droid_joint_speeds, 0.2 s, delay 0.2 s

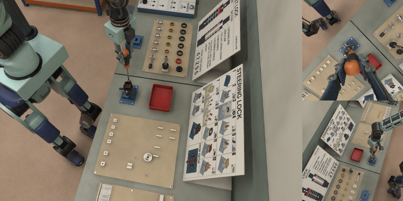R joints -6 15 31 114 -9 54 52, 375 224 1052, 0 0 -100, 18 98 0, 31. Torso joints 398. Base. Camera 762 -244 1768, -24 42 -87, 87 50 0

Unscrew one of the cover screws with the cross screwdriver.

[-0.30, -0.05, -0.35, 0.02, 0.12, -0.02, 1.99, 0.84, 0.000, 0.000, 0.000, 0.00]
